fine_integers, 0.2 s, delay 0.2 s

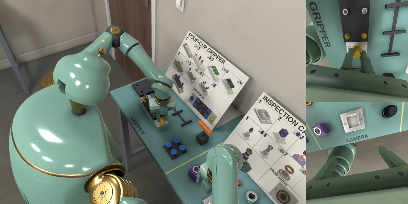R 375 -333 996, -1 0 -100, 0 -100 0, 110. L 462 106 861, 0 0 -100, 95 -33 0, 20. Base. Camera 30 -563 1828, 34 59 -73, 87 -50 0
37513,-33305,99612,-31395,-9,211,11000,46169,10559,86136,25566,18207,12,1993,0,0,0

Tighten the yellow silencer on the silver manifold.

37526,-33325,99600,-31394,-9,212,11000,46131,10594,86177,31159,4042,82,1516,1,0,1
